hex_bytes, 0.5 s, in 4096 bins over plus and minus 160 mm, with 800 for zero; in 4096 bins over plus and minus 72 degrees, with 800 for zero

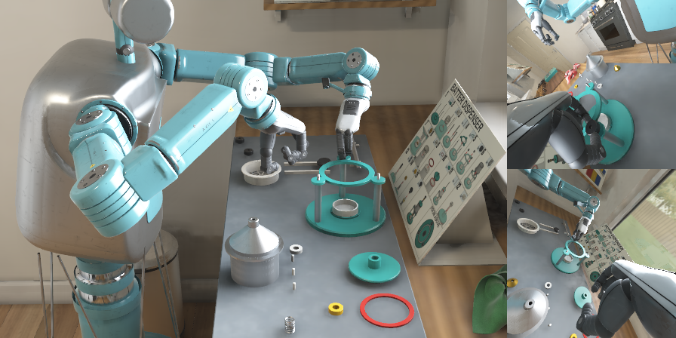R 40 592 1182, 0 100 0, 78 0 62, 13, tips 17 27 106, 17 67 108, 6 43 74. L 196 735 1527, 0 100 0, 27 0 96, 10, tips 18 -29 107, 18 -63 108, 7 -44 65. Base. Camera 865, -1 45 89, 100 3 0

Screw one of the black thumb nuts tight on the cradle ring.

800800800800800800DC38008008008008008008008008007FD7F27FD8028068C4E228068428177F179B8228007FD80D800800800
